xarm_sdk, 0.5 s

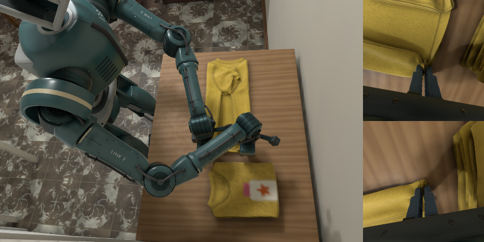R 545 -173 16, 4 2 -100, -2 -100 -2, 6. L 406 -168 16, 4 5 -100, -2 -100 -5, 7. Base. Camera 476 -500 921, -18 43 -89, 98 8 -16
right.set_servo_cartesian([545.2, -173.2, 16.0, -178.7, -2.2, -1.4])
right.set_gripper_position(46)
left.set_servo_cartesian([406.0, -167.5, 15.9, -177.2, -2.4, -1.3])
left.set_gripper_position(52)
base.move(0.0, 0.0, 0.0)

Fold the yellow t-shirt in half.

right.set_servo_cartesian([544.6, -170.1, 12.1, -179.3, -2.0, -1.4])
right.set_gripper_position(45)
left.set_servo_cartesian([406.4, -162.9, 12.9, -177.4, -1.9, -0.8])
left.set_gripper_position(50)
base.move(-0.1, 0.0, 0.0)
